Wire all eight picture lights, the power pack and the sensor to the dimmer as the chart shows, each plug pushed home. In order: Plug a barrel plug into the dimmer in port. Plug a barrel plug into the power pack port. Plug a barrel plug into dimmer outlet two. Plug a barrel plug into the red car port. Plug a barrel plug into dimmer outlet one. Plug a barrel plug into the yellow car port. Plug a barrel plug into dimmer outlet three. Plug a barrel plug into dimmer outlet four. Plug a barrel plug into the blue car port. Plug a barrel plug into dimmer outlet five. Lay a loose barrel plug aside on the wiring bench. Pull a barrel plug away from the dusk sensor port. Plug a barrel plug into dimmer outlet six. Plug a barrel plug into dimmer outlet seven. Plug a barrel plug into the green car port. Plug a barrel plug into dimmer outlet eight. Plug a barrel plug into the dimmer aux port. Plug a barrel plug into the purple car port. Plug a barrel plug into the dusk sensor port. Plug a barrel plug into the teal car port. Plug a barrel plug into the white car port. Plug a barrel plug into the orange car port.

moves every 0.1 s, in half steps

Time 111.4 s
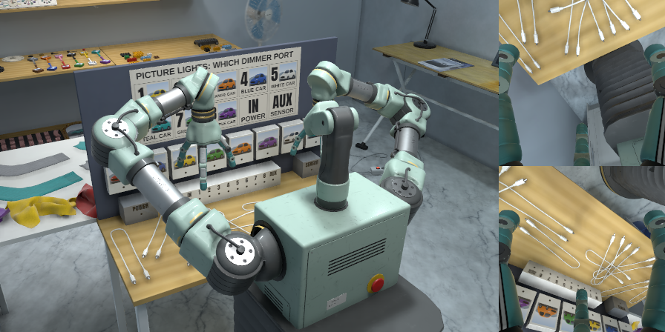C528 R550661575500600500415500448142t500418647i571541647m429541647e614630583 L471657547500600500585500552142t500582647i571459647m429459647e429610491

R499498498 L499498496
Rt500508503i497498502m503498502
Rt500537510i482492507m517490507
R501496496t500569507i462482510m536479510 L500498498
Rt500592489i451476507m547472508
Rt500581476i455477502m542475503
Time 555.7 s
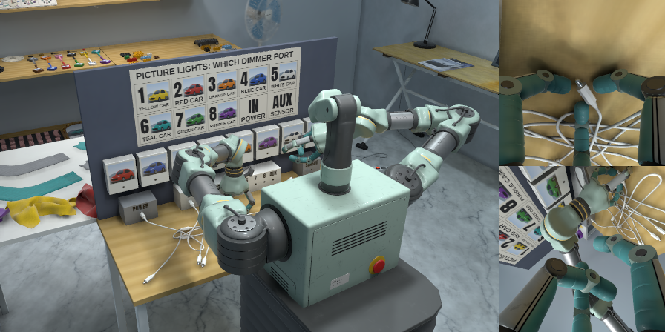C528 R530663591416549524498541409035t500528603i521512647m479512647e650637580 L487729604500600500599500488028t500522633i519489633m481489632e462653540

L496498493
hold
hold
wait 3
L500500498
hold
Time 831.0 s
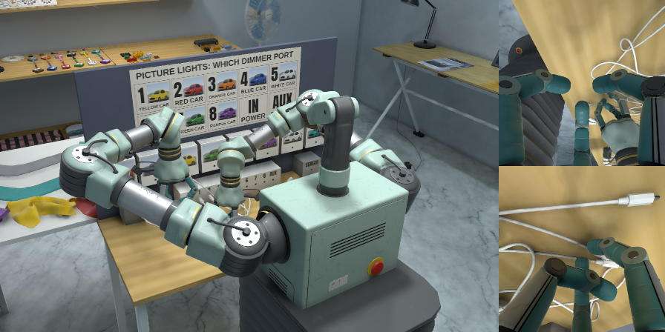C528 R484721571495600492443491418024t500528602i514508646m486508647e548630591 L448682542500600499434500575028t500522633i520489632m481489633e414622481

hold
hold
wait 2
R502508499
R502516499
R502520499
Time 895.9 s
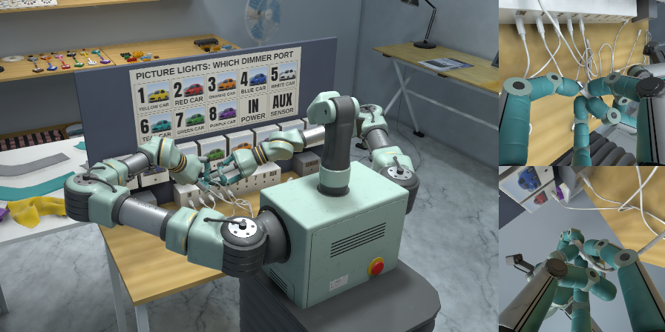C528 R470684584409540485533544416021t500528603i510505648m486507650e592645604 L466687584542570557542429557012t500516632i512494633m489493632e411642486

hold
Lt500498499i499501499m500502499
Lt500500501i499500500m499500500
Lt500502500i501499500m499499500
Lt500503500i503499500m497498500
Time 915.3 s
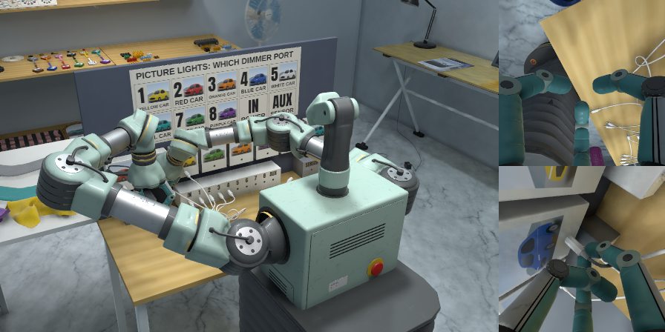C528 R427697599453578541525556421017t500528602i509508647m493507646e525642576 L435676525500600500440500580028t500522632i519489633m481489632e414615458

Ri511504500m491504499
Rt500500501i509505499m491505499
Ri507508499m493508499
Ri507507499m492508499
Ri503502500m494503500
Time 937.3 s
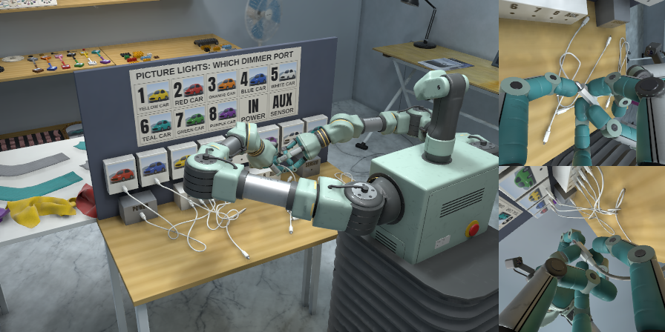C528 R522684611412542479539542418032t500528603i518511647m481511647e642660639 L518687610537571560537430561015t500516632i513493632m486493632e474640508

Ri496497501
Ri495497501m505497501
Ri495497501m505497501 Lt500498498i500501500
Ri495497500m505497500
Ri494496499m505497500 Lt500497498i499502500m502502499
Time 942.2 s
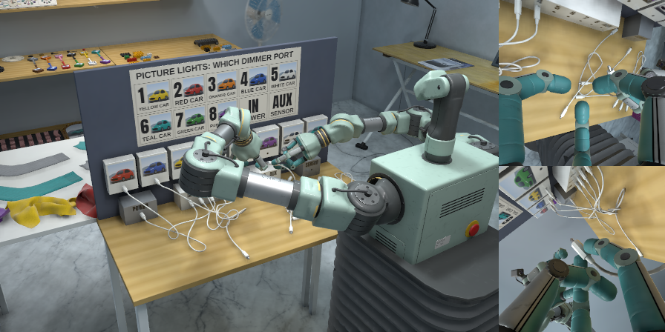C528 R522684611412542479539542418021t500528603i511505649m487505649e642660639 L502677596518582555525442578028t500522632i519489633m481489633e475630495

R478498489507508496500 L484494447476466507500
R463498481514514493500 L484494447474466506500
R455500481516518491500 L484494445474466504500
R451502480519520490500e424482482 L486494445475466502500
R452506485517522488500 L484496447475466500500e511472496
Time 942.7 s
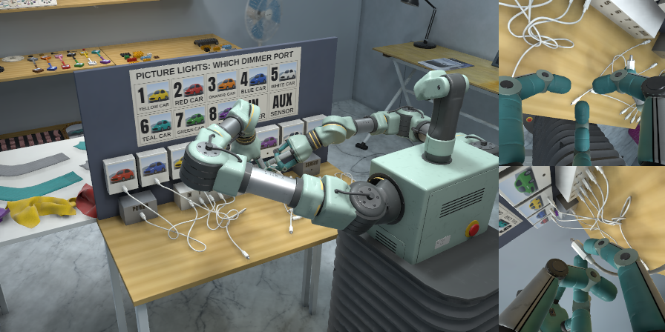C528 R513685608413548492534547419021t500528602i511505649m487505649e631659636 L498677584502591541504459591028t500522632i519489633m481489633e476624492

R458508488517522488500 L483496449475466500500
R463508493517522488500 L481494448475466500500
R468510497517520488500 L484494447476466498500
R473512502517520488500 L484494447474466496500
R478514505516520485500 L482494446475466494500
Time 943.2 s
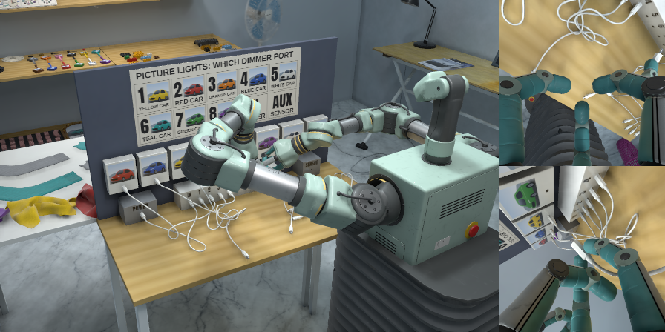C528 R504688607418556513526555421021t500528602i511505649m487505649e616653631 L493677571495597523478477595028t500522632i519489633m481489633e478620490

R483516510516522485500 L480494446475466494500
R487520513514522485500 L480496446477466493500
R488522518514520485500 L479496448477466493500
R487528520514520485500 L482496453481470492500
R487532522514520483500e449484464 L486496462483476492500
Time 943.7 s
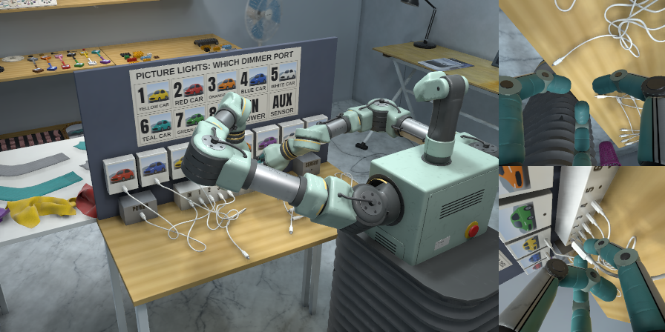C528 R500693611429563532520561424021t500528602i511505649m487505649e605648624 L488676559498600504453495588028t500522632i519489633m481489633e479618487

R487540522512520482500e446482459 L493496478491486496500
R488542524512520482500e443480454
R487546528512520482500
R489544528512520482500 L504498499
R490540526510518484500 L504498499
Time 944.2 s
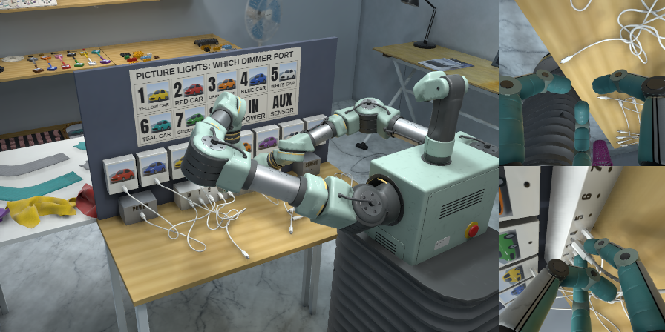C528 R497704618445568548517566427021t500528602i511505649m487505649e593645615 L486676556500600500448500585028t500522632i519489633m481489633e479618486

R494532519507516487500
R497518512
hold
hold
hold
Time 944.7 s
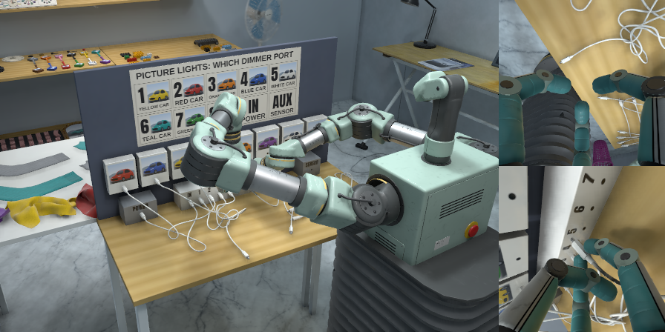C528 R496708620452569554516568428021t500528602i511505649m487505649e589647610 L487676556499600500448500585028t500522632i519489633m481489633e479618486

hold
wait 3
R504496501
hold
hold
hold
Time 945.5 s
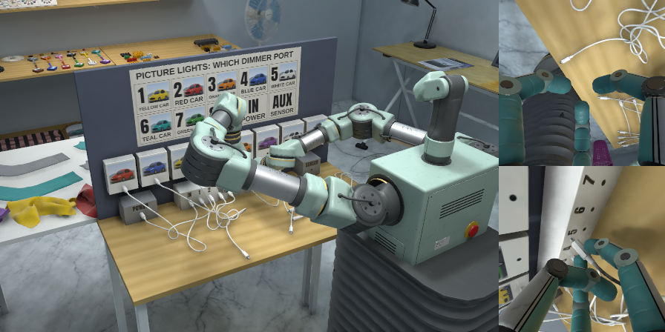C528 R496708621452569554516568428021t500528602i511505649m487505649e589647610 L487676556499600500448500585028t500522632i519489633m481489633e479618486

hold
R502502500
R502510500
R501518502
R501522502
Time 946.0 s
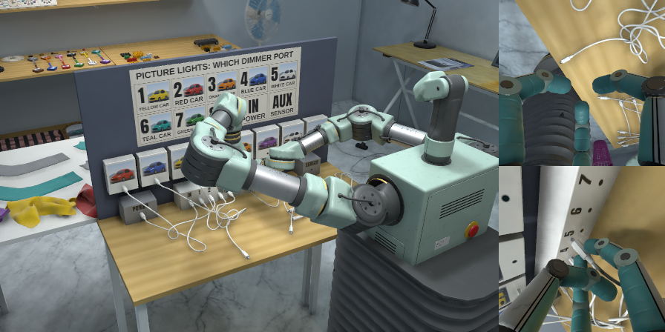C528 R496711621452569554516568428021t500528602i511505649m487505649e589649610 L487676556499600500448500585028t500522632i519489633m481489633e479618486

R499524504
R500524502
R498524501
R498524501
R498520501
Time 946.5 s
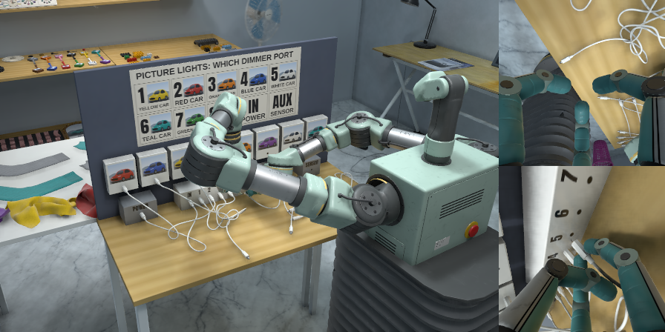C528 R495717622452569554516568428021t500528603i511505649m487505649e588654609 L487676556499600500448500585028t500522632i519489633m481489633e479618486

R498514500
hold
R500502498
hold
hold
R504496499
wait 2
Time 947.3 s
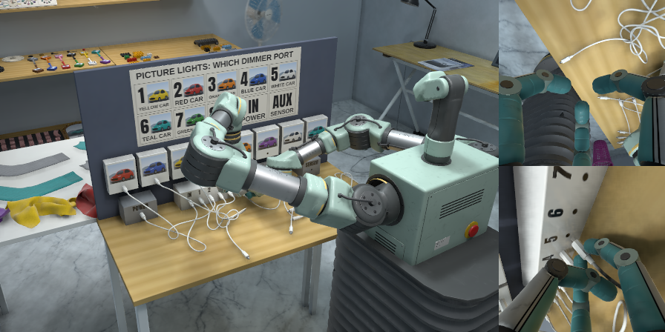C528 R494719622452569554516568428021t500528602i511505649m487505649e587655609 L487676556499600500448500585028t500522632i519489633m481489633e479618486

R502498500504502501500
R500498500507504504500
R500498500509506504500
R500496502509506506500
R501496502507506504500
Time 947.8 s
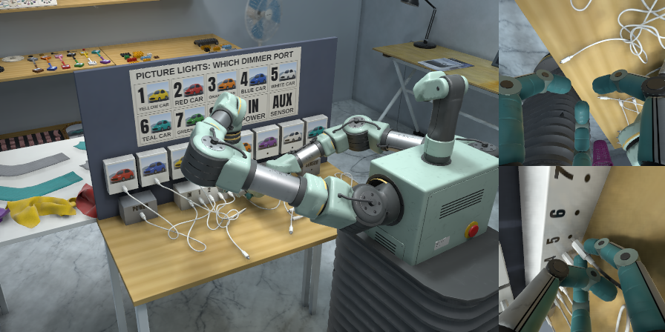C528 R494719622452565559512572431021t500528602i511505649m487505649e586656607 L487676556500600500448500585028t500522632i519489633m481489633e479618486

hold
hold
hold
R502498500
R500498502
R500498502
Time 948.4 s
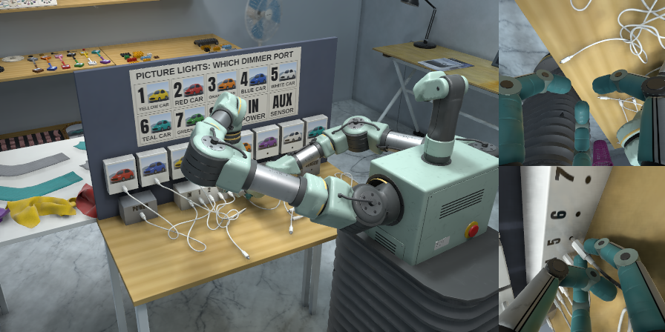C528 R494719623453564561511573432021t500528603i511505649m487505649e585656606 L487676556499600500448500585028t500522632i519489633m481489633e479618486

R499498504
R501498504
R501498506
R501496506
R500496508
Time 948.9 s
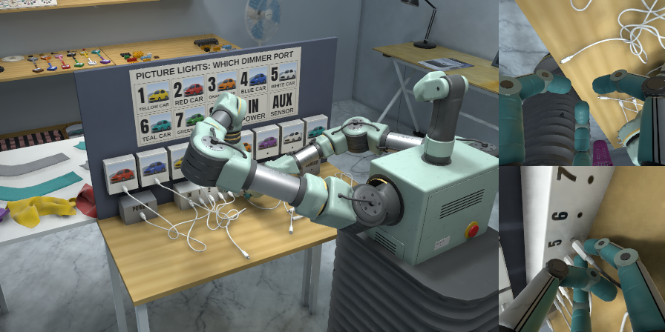C528 R493719624453564561511572432021t500528602i511505649m487506649e585657606 L487676556499600500448500585028t500522632i519489633m481489633e479618486

R500496508
R500498510
hold
hold
hold
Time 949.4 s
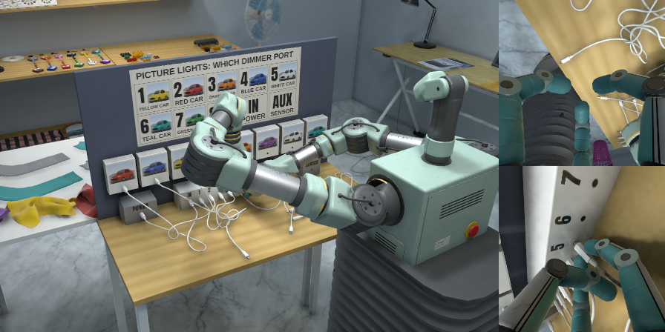C528 R492719625453564561511572432020t500528603i510506648m488506649e585657606 L487676556500600500448500585028t500522632i519489633m481489633e479618486

R504496501
hold
Rt500499498
hold
Rt500500499i505503500m495503500
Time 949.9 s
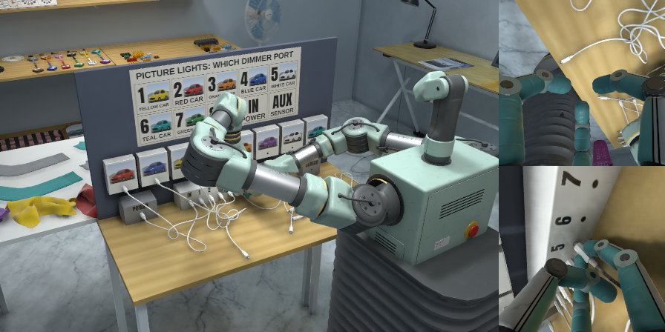C528 R492719625453564561511573432018t500528601i509505648m489505649e585657606 L487676556499600500448500585028t500522632i519489633m481489633e479618486

hold
hold
Rt500499498i505503500m495503500
Ri504503499m497502499
Rm497502499
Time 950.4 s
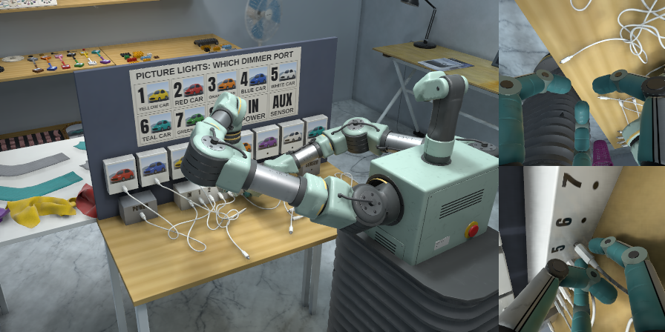C528 R492719626453564561511573432028t500527599i516509647m482509648e585657606 L487676556500600500448500585028t500522632i519489633m481489633e479618486

Rt500500499m499501499
Ri502501500m500501499
Ri501500500
Rt500500501
Rt500500502
hold
Rt500501502
Rt500501502
hold
R505498495495496497500t500500501
R508498492487492495500
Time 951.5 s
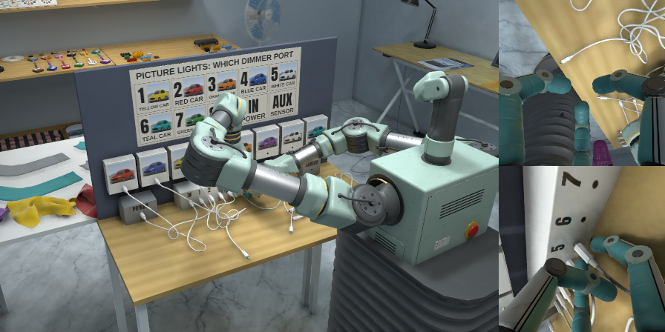C528 R492719625453565560512572432030t500529602i518510647m482510647e585657606 L487676556500600500448500585028t500522632i519489633m481489633e479618486

R509496490483490492500
R509496488483490492500
R509498488483490492500
R509498488483490492500
R507498489
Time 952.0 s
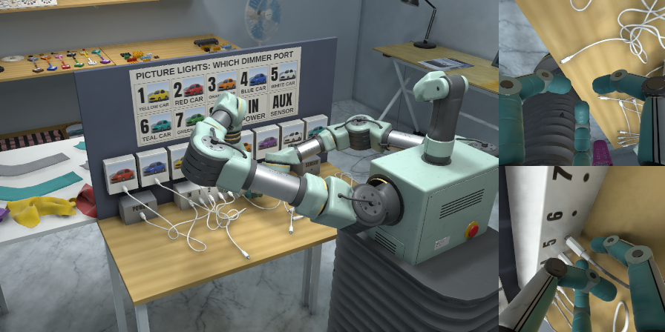C528 R494720623453575547521562424030t500528602i518510647m482510647e588656610 L487676556499600500448500585028t500522632i519489633m481489633e479618486

hold
R504498499498500500500
hold
hold
hold
Ri492495500m508495500
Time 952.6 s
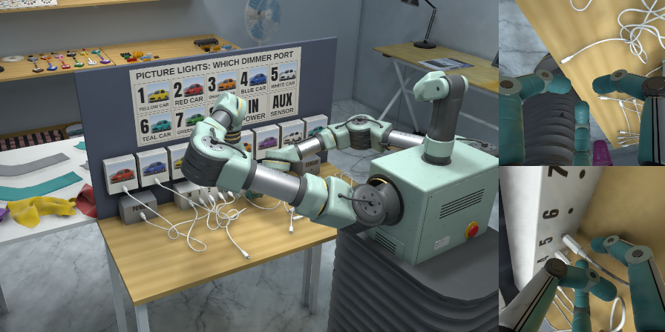C528 R494720622454576545523559423030t500528602i518510647m482510647e588656610 L487676556500600500448500585028t500522632i519489633m481489633e479618486

R502496499i491495500m510494500
Ri490494499m510494499
Ri494496499
Ri496498500m505498499
Ri494497499m506497498
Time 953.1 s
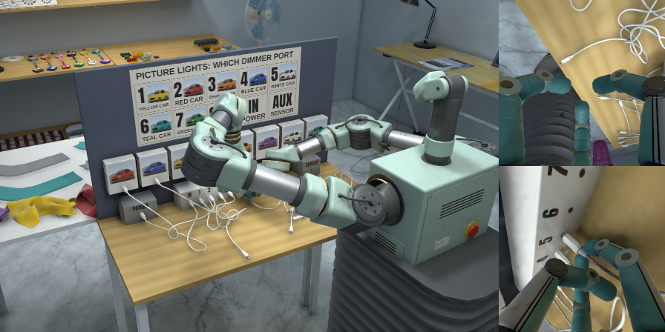C528 R494720622454576545523559423017t500528602i510505647m491505647e588656610 L487676556500600500448500585028t500522632i519489633m481489633e479618486

Ri491496498m508496497
Ri489496496m510496495
Rt500500499i488495494m512495494
Rt500500498i487496492m514495492
Ri488497493m515496491
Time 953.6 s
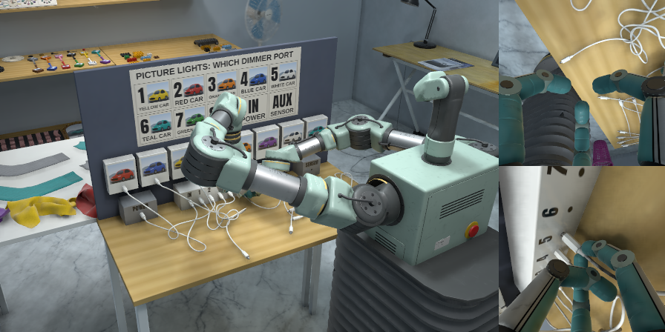C528 R494720621454577545523559423015t500528602i508504648m491504648e588656610 L487676556499600500448500585028t500522632i519489633m481489633e479618486

hold
hold
R501496504
R501496506
R500496510
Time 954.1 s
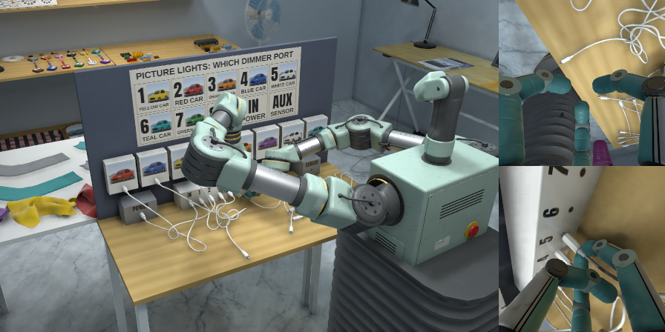C528 R494720622454577544523559423015t500528600i509504647m492504647e588656610 L487676556499600500448500585028t500522632i519489633m481489633e479618486

R499496512
R497496514
R497496514
Ri497498499m501498500
Ri496496497m501497500
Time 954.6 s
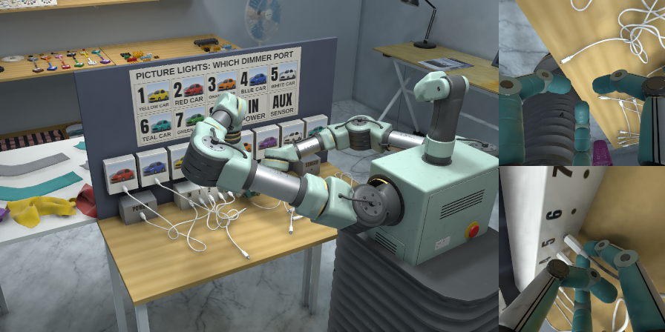C528 R493720623454577544524559423017t500528600i509506648m492506647e588657610 L487676556499600500448500585028t500522632i519489633m481489633e479618487

Ri494494496m502495500
Rt500500501i492492494m504493498
Ri491490493m507491496
Rt500500502i489489493m509491495
hold
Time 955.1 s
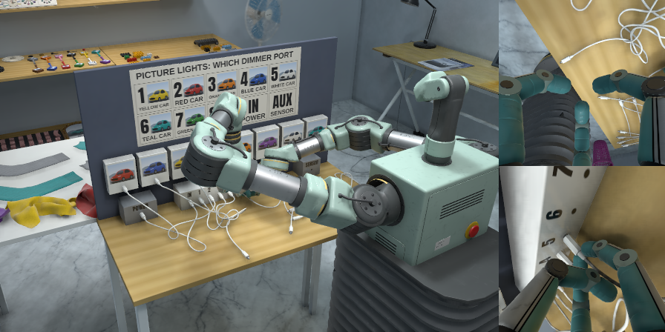C528 R493720622454577544524559423015t500528602i508503646m491503648e588657610 L487676556499600500448500585028t500522632i519489633m481489633e479618487

hold
R500498510i499502500m503502498
R499498512t500500499i499503501m505503497
Rt500500498i498504501m507504496
R500498508i496500499m509501494
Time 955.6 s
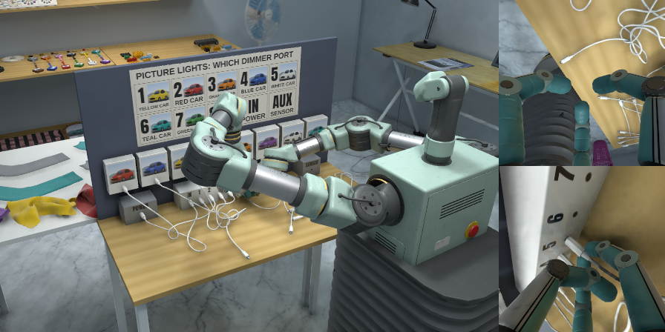C528 R493720624454577544523559423019t500528601i509509649m492508647e588657609 L487676556500600500448500585028t500522632i519489633m481489633e479618487

R501498504i494496497m509496494
Ri492491494m509491494
hold
hold
hold
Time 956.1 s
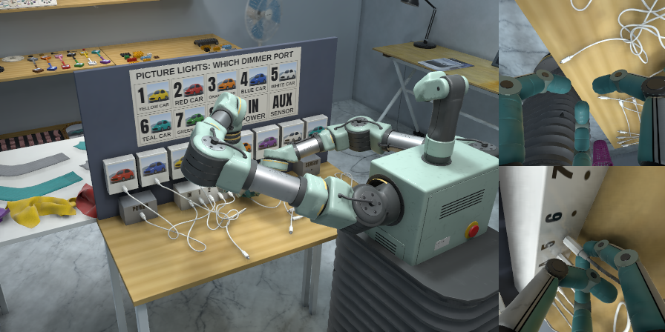C528 R493720623454577544523559423015t500528601i509505647m494505644e588657609 L487676556499600500448500585028t500522632i519489633m481489633e479618486

hold
hold
Ri509505500m491505500
Ri509505499m491505499
Ri509505499m491505499
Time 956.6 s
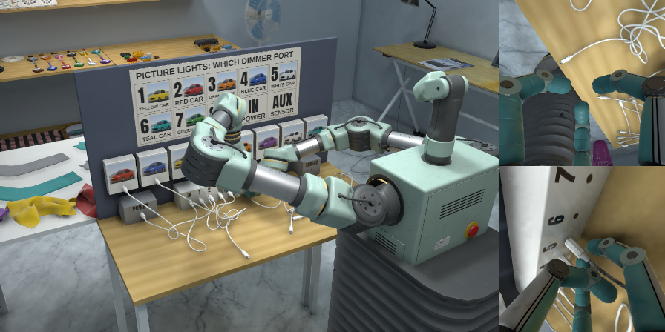C528 R493720624454577545523559423024t500528601i515509646m488508644e588657609 L487676556500600500448500585028t500522632i519489633m481489633e479618487

Ri508505500m491504498
Rt500500501i503502501m493503501
Ri500500501m496502503
Rt500500502m499500504
Rt500500501
hold
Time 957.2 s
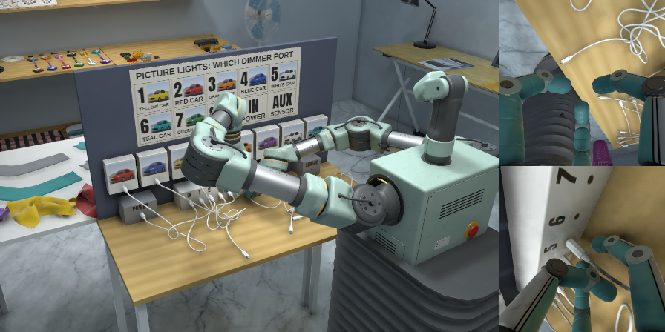C528 R493720624454576545523559423031t500528602i518511647m482511647e588657609 L487676556499600500448500585028t500522632i519489633m481489633e479618486

hold
R507494496
R514490493
R518486492
R518486494
hold
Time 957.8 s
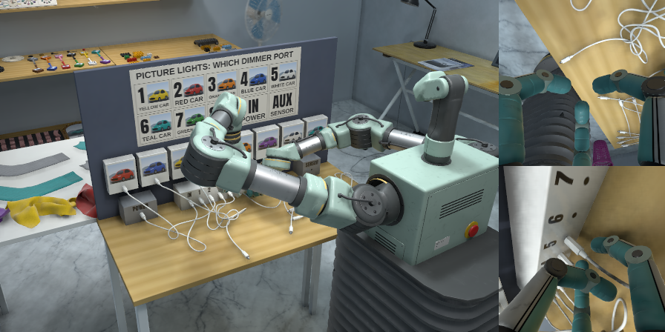C528 R495719623453576545523559423031t500528602i518510647m482511647e589656611 L487676556500600500448500585028t500522632i519489633m481489633e479618486

R507494497
hold
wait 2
R502494500
hold
hold
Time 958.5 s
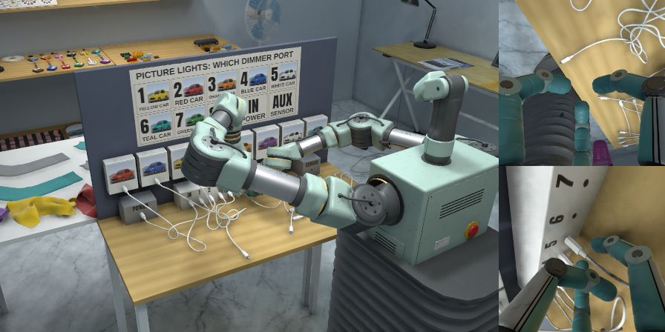C528 R495718623454576545523559423031t500528602i518510647m482511647e590655611 L487676556499600500448500585028t500522632i519489633m481489633e479618486

hold
Ri492495499m508495500
Ri490494500m509495501
Ri490494499m509494500
Rm507496499
Rm509495497
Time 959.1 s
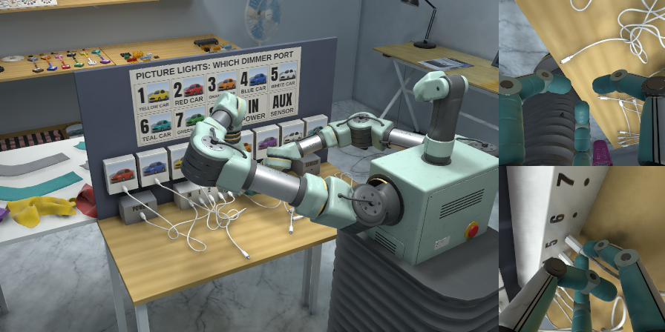C528 R495718623453576545523559423018t500528602i508505647m489506648e589655611 L487676556500600500448500585028t500522632i519489633m481489633e479618486

Ri499499500m512493496
Ri498499500m513493495
Ri496499500m515492493
Ri494500499m513494493
Rt500500499i493500498m510496493
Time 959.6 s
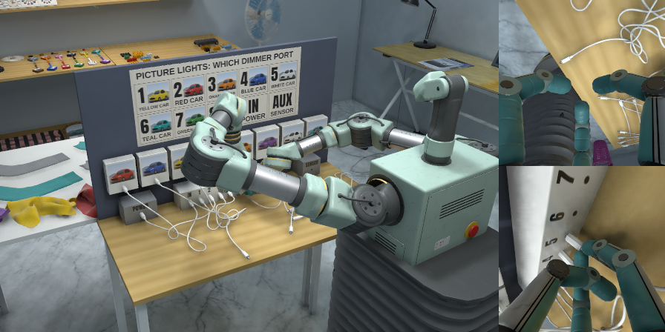C528 R495718623453576544523559423013t500528602i509504648m495502647e589655611 L487676556499600500448500585028t500522632i519489633m481489633e479618486

Rt500500498i491500496m506500495
Ri490501495m503503497
hold
hold
R500500498
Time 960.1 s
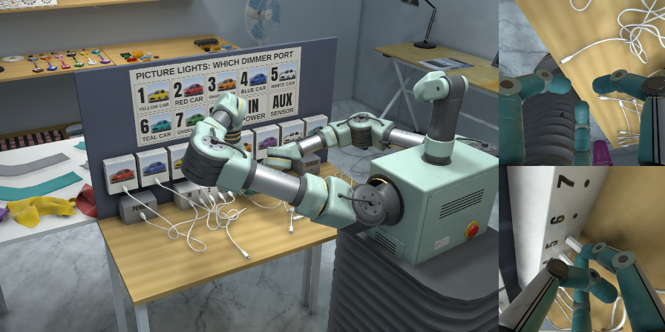C528 R495718623453576545523559423014t500528600i505505646m491504647e590655611 L487676556499600500448500585028t500522632i519489633m481489633e479618486

R499500498
R497502497
hold
R498502500
R500500502
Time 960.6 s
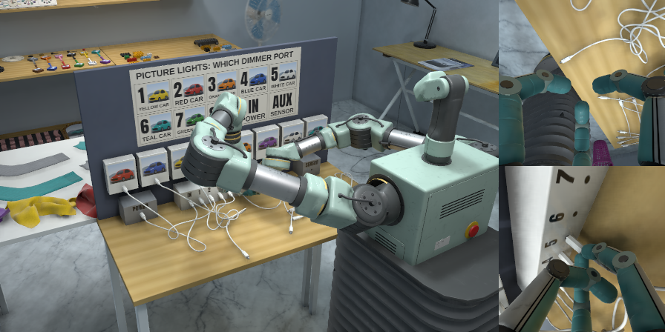C528 R494719623454576545523559423014t500528600i505505646m492504646e589656611 L487676556499600500448500585028t500522632i519489633m481489633e479618486

R500500502
Ri503498501m502499500
Ri504497501
Rt500500501i506495501m503498500
Rm503498500
Rt500500502i503498501
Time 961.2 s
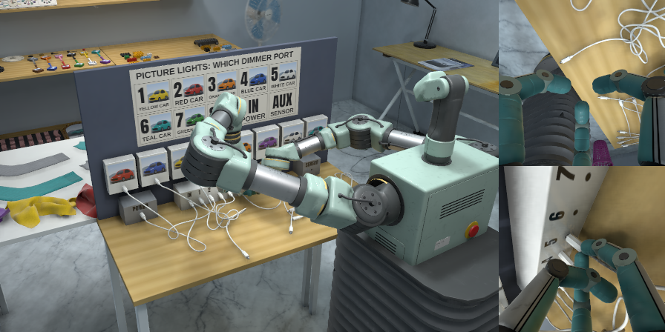C528 R494719623453577544523559423014t500528601i509502647m494504646e588656610 L487676556500600500448500585028t500522632i519489633m481489633e479618486

Ri499501501m501500501
hold
R503498505
R503498507
R500498508
R498498510
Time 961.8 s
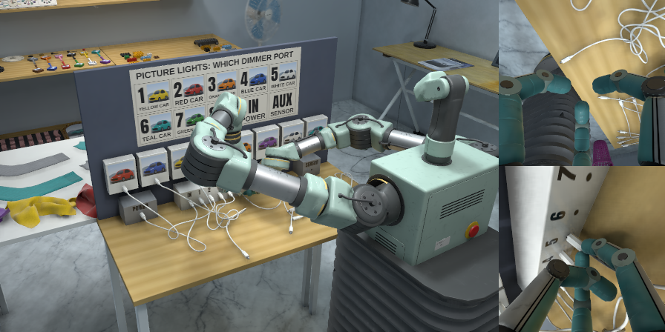C528 R494718623453577544523559423015t500528602i510502648m494504648e588656610 L487676556499600500448500585028t500522632i519489633m481489633e479618487

R497498512
Rt500500499i494502497m497499498
Ri491503495m494498498
Rt500500501i490503494m491496498
Rt500500501i490501494m494493498
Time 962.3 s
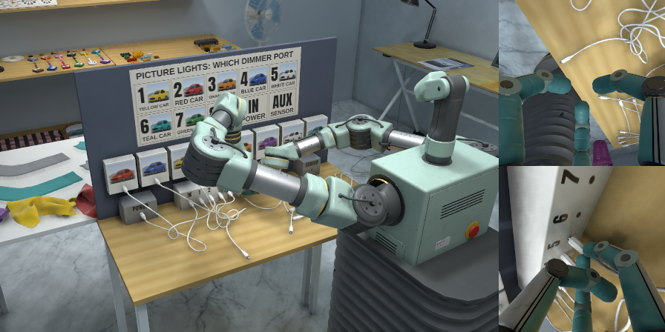C528 R493719624454577544523559423017t500529602i507506646m490507646e588656610 L487676556499600500448500585028t500522632i519489633m481489633e479618487

Ri491498495m498491499
Ri492494497m505493500
Rt500500499i494491499m507500501
Rt500500498i502499499m496504500
Ri509506499m492506499
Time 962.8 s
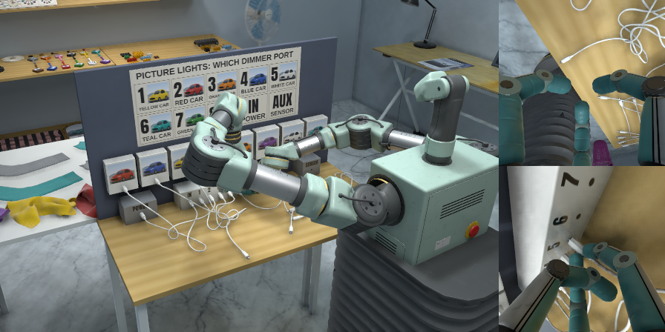C528 R494718624454577545523559423017t500529602i506506647m488499647e588656610 L487676556499600500448500585028t500522632i519489633m481489633e479618486

Ri507508499
Rt500500501i506509499m491504499
Ri507509498
Ri506502500m499504501
Rt500500501i505497502m502504501
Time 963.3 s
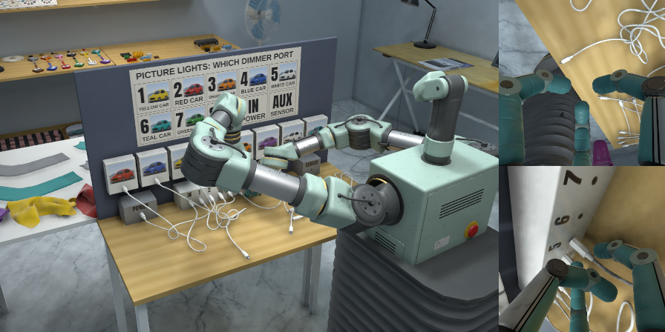C528 R493719624454576545523559423034t500529602i516517644m478505645e588656610 L486676556499600500448500585028t500522632i519489633m481489633e479618486

Ri502495503m503504502
Ri500496502m503503501
Ri500497501
hold
Ri500499500
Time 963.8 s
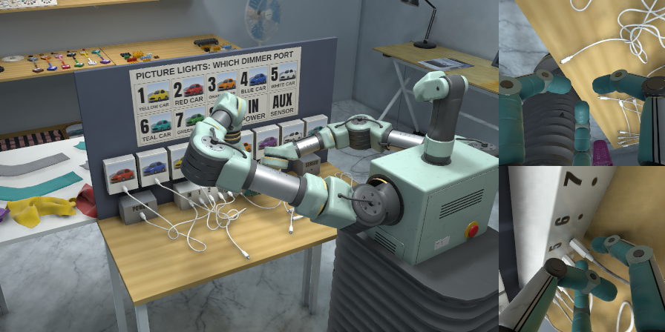C528 R493719624454576545523559423032t500529603i519511647m482510647e588656610 L487676556500600500448500585028t500522632i519489633m481489633e479618486

hold
hold
R508498492
R512500484
R511500486
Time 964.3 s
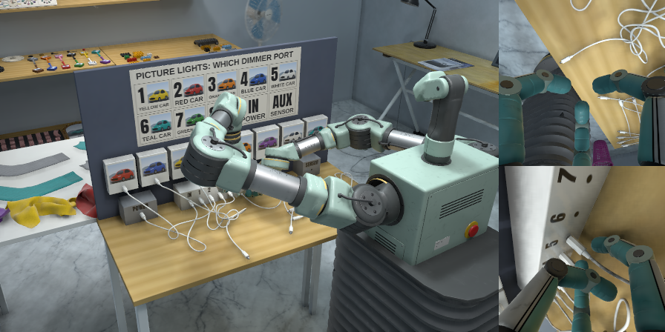C528 R494719623453576545523559423032t500529603i518511647m482510647e589656610 L487676556500600500448500585028t500522632i519489633m481489633e479618486

hold
hold
R504498499
hold
hold
Ri492495500m508496500
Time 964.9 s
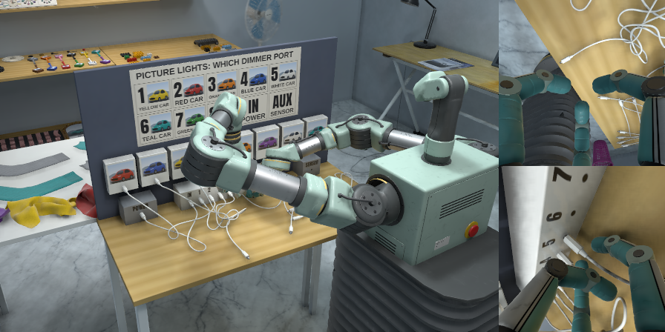C528 R494719623454576545523559423032t500529603i518511647m482510647e589656611 L487676556500600500448500585028t500522632i519489633m481489633e479618486

Ri491495501m510495501
Ri491495500m510495500
Ri493496499m507496499
Rm508495497
Ri496498499m510494496
